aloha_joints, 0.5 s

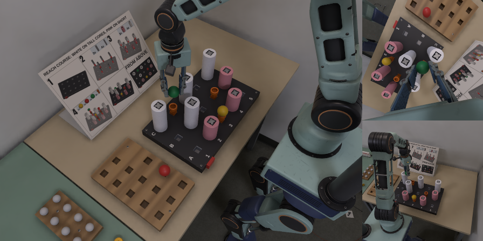R joints -12 21 0 110 1 49 53, 467 94 217, 0 1 -100, 66 75 0, 38. Torso joints 401. Camera 84 574 929, 33 -46 -82, -81 -59 0
[-0.213, 0.364, -0.007, 1.918, 0.014, 0.862, 0.923, 0.27, 0.401]

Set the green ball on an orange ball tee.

[-0.157, 0.563, -0.030, 1.896, 0.031, 0.676, 0.881, 0.20, 0.401]
